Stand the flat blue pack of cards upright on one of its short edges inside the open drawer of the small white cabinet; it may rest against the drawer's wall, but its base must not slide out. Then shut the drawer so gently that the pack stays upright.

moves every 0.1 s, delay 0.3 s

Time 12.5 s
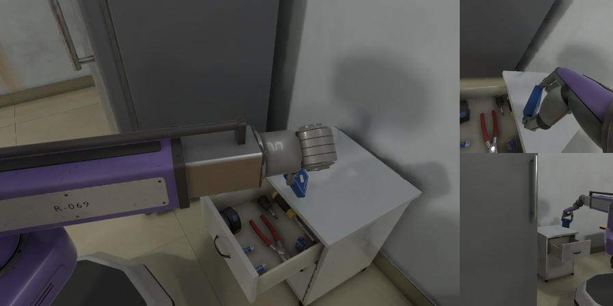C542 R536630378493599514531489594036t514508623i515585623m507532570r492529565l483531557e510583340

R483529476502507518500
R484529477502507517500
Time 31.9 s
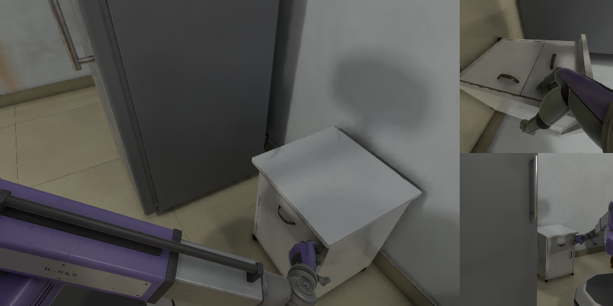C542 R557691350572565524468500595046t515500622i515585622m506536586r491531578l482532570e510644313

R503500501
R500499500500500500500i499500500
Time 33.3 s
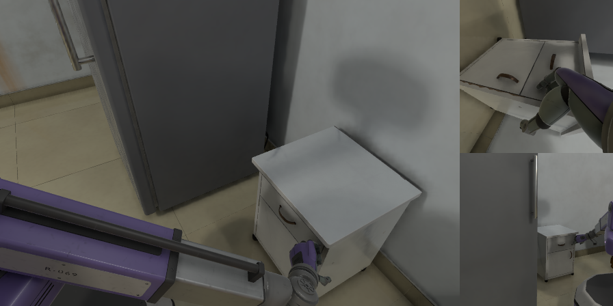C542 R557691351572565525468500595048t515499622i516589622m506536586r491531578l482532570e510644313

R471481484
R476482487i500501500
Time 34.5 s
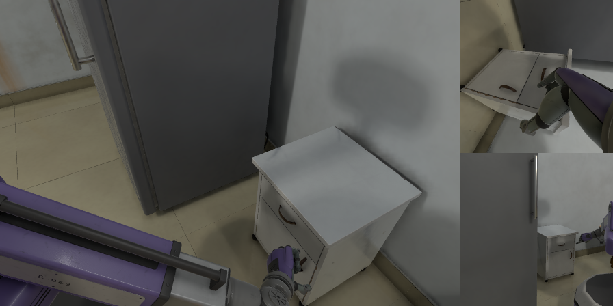C542 R541682342572565524468500595051t515499622i515594621m506536586r491531578l482532570e494635306

hold
hold
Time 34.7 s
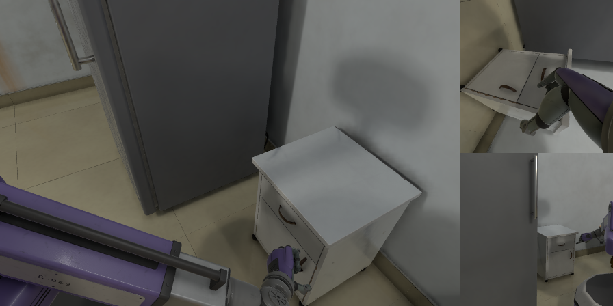C542 R541682342572565524468500595051t515499622i515594621m506536586r491531578l482532570e494635306

hold
hold
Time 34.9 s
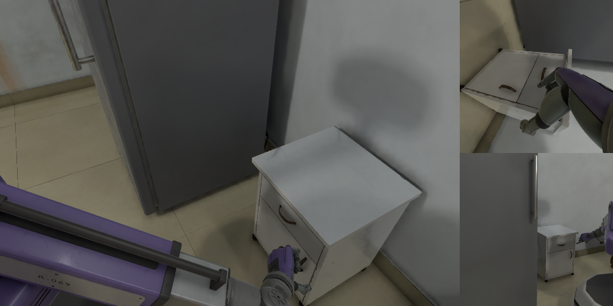C542 R541682342572565524468500595051t515499622i515594621m506536586r491531578l482532570e494635306

done
